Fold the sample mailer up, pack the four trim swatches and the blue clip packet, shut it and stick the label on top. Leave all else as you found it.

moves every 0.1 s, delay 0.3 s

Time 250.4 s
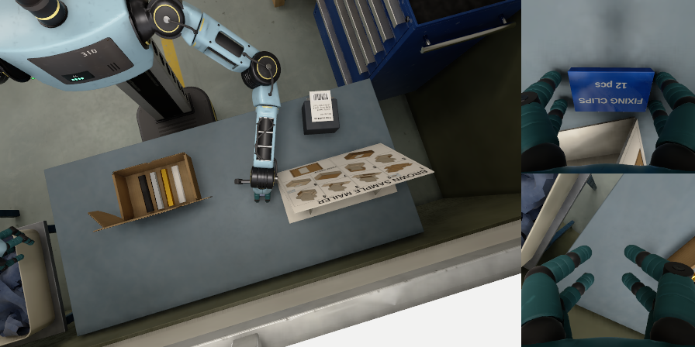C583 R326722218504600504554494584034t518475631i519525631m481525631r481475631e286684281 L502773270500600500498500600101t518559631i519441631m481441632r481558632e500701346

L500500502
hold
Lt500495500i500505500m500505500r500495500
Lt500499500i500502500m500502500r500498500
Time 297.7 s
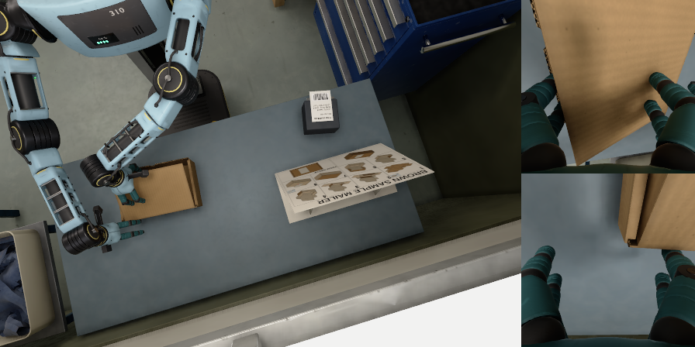C583 R382758227501600499596500529112t518435631i519566631m481566631r481434631e348696296 L397747265503599489523488403088t518552631i519447631m481447631r481553631e447680326

L501506505508500502500t501507501i500495501m500495501r500505501
L500506509507500502500t501506500m500496500
Ri500501500 L500505512506500501500t500512499i500489500m500489499r500512500
L500506513505500501500t500512499r500511500
L500506511t500511499i500493500m500493500r500510499
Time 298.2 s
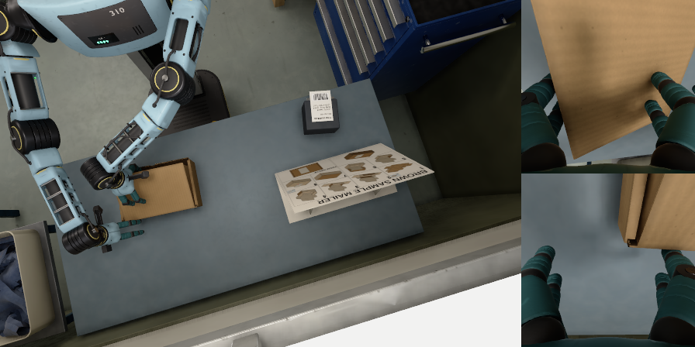C583 R382758227501600499596500529112t518435631i519566631m481566631r481434631e348696296 L396748266502600494523493403099t519557632i519442631m481442632r481557631e445681326

L501508508m500498500
L501509505
L501509504t499497501i500501500m500501500r500497501
Ri500500499 L501508503t499496501r500495502
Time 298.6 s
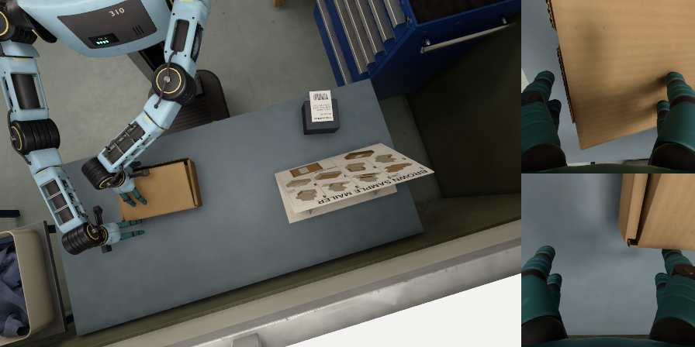C583 R382758227501600499596500529112t518435631i519566631m481566631r481434631e348696296 L396750269501600497523497403112t519572630i519433631m481433631r481572630e446682326

L501508504t499495501r500494502
Lt500495501r500494502
L500505504t500494501r500493502
Lt500494501r500493502
